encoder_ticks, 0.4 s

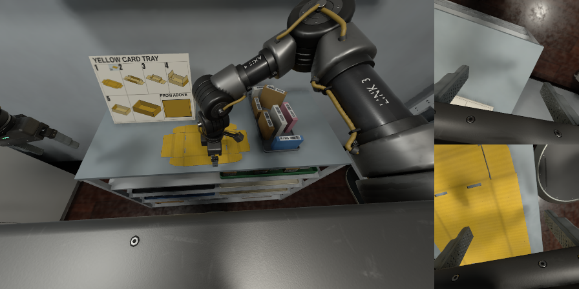R joints 102 -3 -113 112 -65 -1 112, 410 -7 71, 7 0 -100, -100 -2 -7, 110. L joints -14 120 0 121 -54 18 136, 382 501 187, 8 -10 -99, -8 99 -10, 110. Torso joints 746. Base. Head -3 58. Camera 119 -4 587, 53 -3 -85, -5 -100 0
3210,2012,758,3322,1309,2036,3326,110,1884,3411,2048,3419,1432,2255,3592,110,746,0,0,2048,2014,2709

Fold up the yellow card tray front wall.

3210,2012,757,3322,1310,2036,3325,110,2031,3297,1886,3405,1461,2241,3527,110,747,0,0,2048,2015,2709
